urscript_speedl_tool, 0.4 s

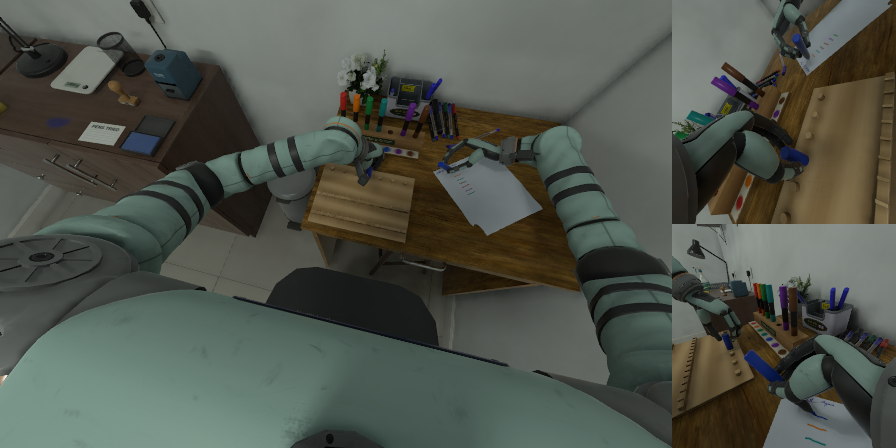R 285 518 356, -69 65 -31, -41 0 91, 10, tips 12 27 105, 17 50 105, 3 50 105. L 76 535 361, -1 100 0, -76 0 -66, 25, tips 13 -21 104, 20 -58 105, 5 -58 105. Base. Camera 577, -3 94 35, 100 3 0

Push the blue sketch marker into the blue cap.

speedl(in_tool([0.026, 0.000, 0.001, 0.00, 0.00, 0.00]), a=5) # right
rq_move(255) # right
set_thumb([0.000, 0.000, 0.000]) # right
set_index([0.000, 0.000, 0.000]) # right
set_middle([0.000, 0.000, 0.000]) # right
speedl(in_tool([0.000, 0.000, 0.001, 0.00, 0.00, 0.00]), a=5) # left
rq_move(176) # left
set_thumb([0.000, 0.000, 0.000]) # left
set_index([0.000, 0.000, 0.000]) # left
set_middle([0.000, 0.000, 0.000]) # left
set_base([0.000, 0.000, 0.000])
